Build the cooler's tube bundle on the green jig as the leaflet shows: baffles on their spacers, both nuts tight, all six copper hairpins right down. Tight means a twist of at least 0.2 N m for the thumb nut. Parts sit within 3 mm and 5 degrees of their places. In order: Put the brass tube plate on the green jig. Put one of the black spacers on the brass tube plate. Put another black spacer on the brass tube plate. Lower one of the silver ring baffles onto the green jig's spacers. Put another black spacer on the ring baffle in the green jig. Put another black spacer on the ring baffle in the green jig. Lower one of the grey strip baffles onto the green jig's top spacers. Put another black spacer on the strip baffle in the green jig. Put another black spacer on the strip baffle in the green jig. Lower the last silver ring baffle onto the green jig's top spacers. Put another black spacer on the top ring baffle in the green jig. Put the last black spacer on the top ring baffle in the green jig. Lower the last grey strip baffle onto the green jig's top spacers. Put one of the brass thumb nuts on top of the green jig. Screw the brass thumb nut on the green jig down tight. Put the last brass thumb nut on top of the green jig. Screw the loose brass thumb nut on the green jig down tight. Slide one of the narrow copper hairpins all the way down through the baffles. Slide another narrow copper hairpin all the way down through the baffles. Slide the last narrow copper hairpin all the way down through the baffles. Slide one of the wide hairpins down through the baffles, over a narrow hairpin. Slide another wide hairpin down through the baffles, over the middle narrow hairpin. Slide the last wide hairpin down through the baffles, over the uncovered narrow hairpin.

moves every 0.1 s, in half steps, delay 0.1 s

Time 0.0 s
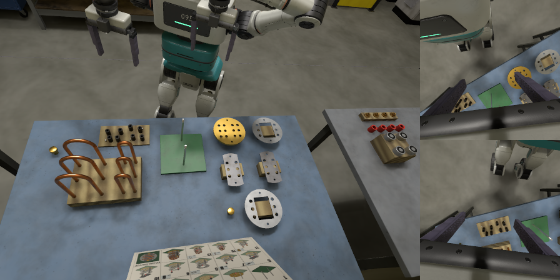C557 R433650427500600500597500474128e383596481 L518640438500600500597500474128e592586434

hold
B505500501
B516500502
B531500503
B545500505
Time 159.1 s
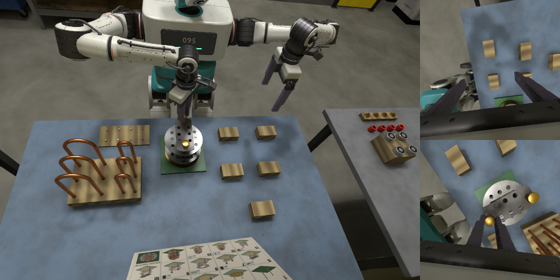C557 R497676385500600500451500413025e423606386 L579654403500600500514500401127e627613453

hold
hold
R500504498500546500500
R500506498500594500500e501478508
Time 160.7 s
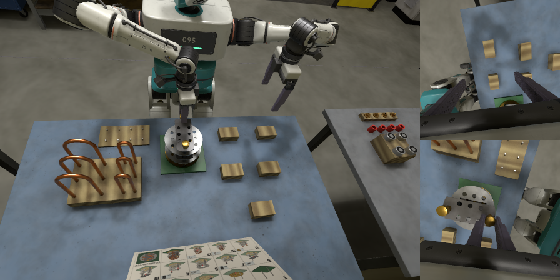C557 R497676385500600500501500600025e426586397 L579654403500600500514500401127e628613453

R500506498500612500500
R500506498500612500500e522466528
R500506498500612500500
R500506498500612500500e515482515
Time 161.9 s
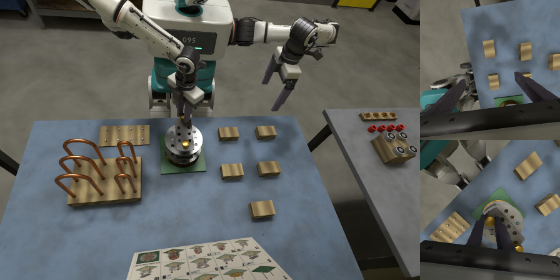C557 R497676385500600500558500418025e432577404 L579654403500600500514500401127e628613453

R500506498500566500500
R500506498500524500500
hold
hold
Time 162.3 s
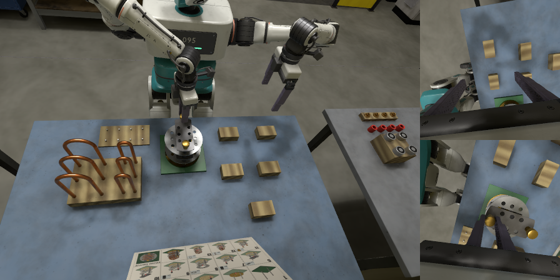C557 R497676385500600500531500405035e434575406 L579654403500600500514500401127e628613453

hold
hold
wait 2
R500500500500452500500
R500500500500402500500e474528470
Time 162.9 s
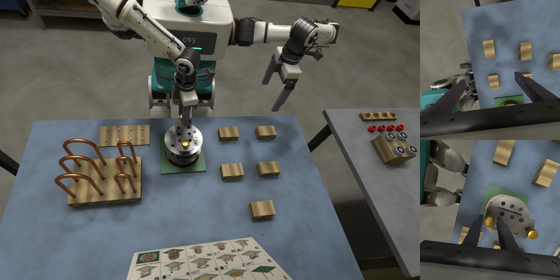C557 R497677384500600500536500407035e433577405 L579654403500600500514500401127e628613453

R500500500500382498500
R500500500500382500500e476536468
R500500500500382500500
R500500500500382500500e484536475
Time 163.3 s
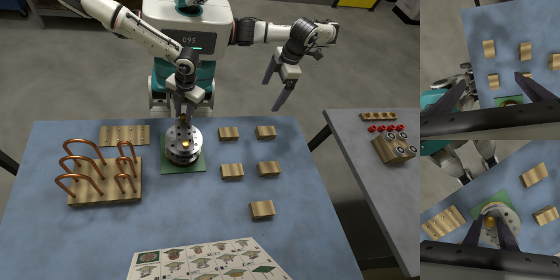C557 R497676385500600500595500468035e427585398 L579654403500600500514500401127e628613453

R500502500500382500500
R500500500500382502500e490534477
R500500500500382500500
R500500500500382500500e491532481
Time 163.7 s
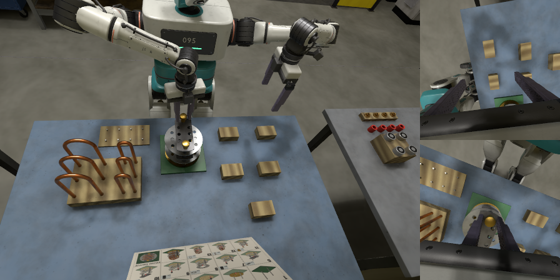C557 R497676385500600500584500554035e424593393 L579654403500600500514500401127e628613453

R500502500500382500500
R500500500500382500500e493528485
R500500500500382500500
R500500500500382500500e499528486
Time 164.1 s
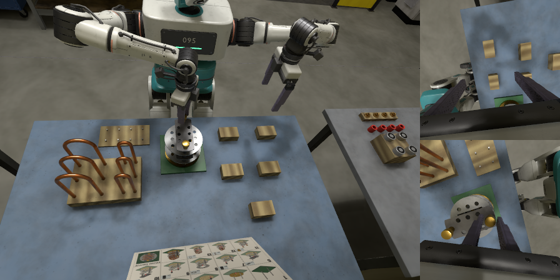C557 R497676385501600501511499599035e423599389 L579654403500600500514500401127e628613453

R500502500500382500500
R500500500498382500500e499524490
R500500500498382500500
R500500500500382500500e501526490
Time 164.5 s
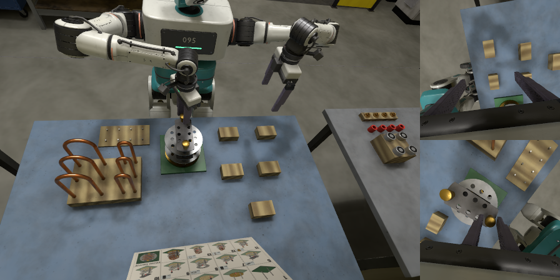C557 R497676385500600500429500571035e422605386 L579654403500600500514500401127e628613453

R500500500500382500500
R500500500500382500500e498518494
R500502500500380500500
R500500500500380500500
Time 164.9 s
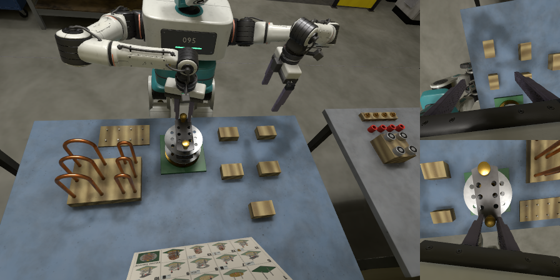C557 R497676385500600500401500489035e422611385 L579654403500600500514500401127e628613453

R500500500500382500500e500520494
R500500500500390500479
R500500500500432500500
R500500500500476500500
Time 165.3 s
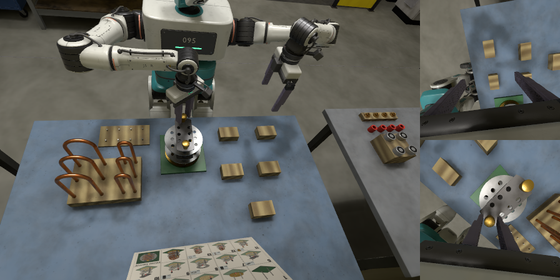C557 R497676385500600500441500419035e423615383 L579654403500600500514500401127e628613453

hold
hold
hold
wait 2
R500500500500550500500e498486504
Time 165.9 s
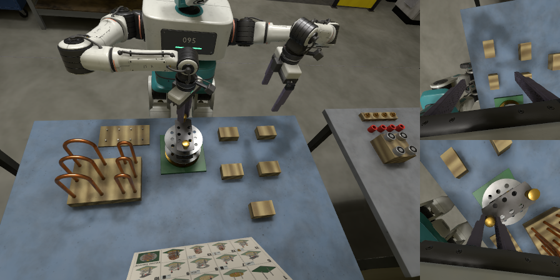C557 R497676385500600500445500417025e423615383 L579654403500600500514500401127e628613453

R500502500500600500500
R500502500500618500500
R500502500500618500500e499476508
R500502500500618500500
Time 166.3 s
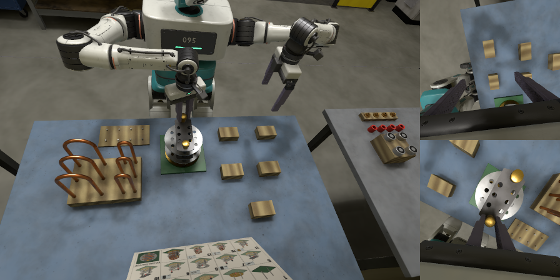C557 R497676385500600500404500473025e422610385 L579654403500600500514500401127e627613453

R500502500500618500500
R500502500500618500500e501474508
R500502500500618500500
R500502500500618500500
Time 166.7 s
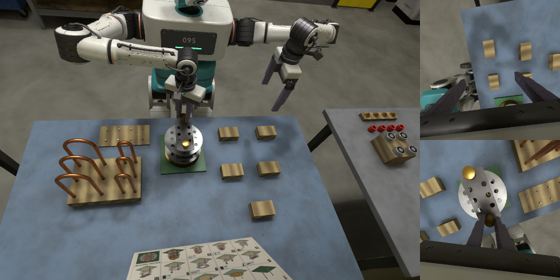C557 R497677385500600500418500558025e422605387 L579653403500600500514500401127e628613453

R500502500500618500500e505472512
R500502500500618500500
R500502498500620500500e507472513
R500502498500620500500
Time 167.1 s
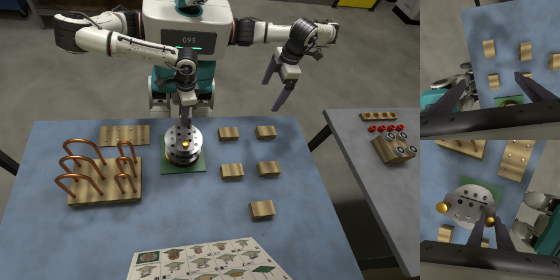C557 R497677385500600500494500600025e423599389 L579654403500600500514500401127e628613453

R500502498500618500500e509470515
R500502498500618500500
R500502498500618500500e511466519
R500502498500618500500
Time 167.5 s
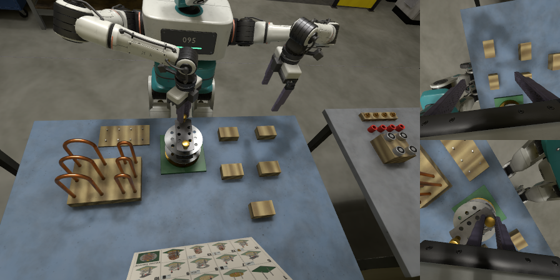C557 R497677385500600500574500567025e424592393 L579654403500600500514500401127e628613453

R500502498500618500500e514464523
R500502498500618500500
R500502498500618500500e518464525
R500502498500618500500
